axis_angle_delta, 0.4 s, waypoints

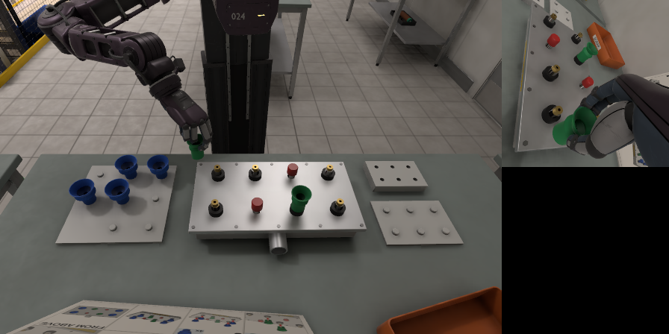R 445 -179 160, 11 -3 -99, 69 72 6, 24, tips 13 21 105, 20 57 105, 5 57 105, -8 34 52, -18 34 47. Base. Camera 914 -160 583, -65 15 -74, 19 98 3

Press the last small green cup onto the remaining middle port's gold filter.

position: 2.9 10.0 -0.9; rotation: 0.57 -0.79 0.23 0.2; gripper: 2.2; thumb: 0.0 0.1 0.0; index: 0.0 0.0 0.0; middle: 0.0 -0.2 0.0; ring: 0.0 0.0 0.2; little: 0.0 -0.1 0.1
base: 0.0 0.0 0.0
